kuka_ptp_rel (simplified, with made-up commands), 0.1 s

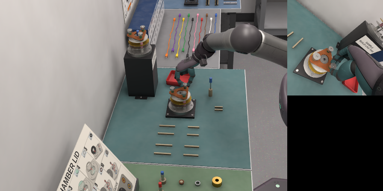R joints -34 58 -67 112 109 53 -92, 555 -87 125, 1 0 -100, 100 4 1, 12, tips 15 32 124, 23 60 125, 7 59 126, -10 43 56, -22 42 51. Torso joints 754. Base. Camera 308 1378 1180, 23 -77 -60, -97 -23 -8

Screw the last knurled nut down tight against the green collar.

PTP_REL {A1 -1.08, A2 0.13, A3 -0.29, A4 0.50, A5 0.57, A6 -1.76, A7 1.58}
GRIP(0.0)
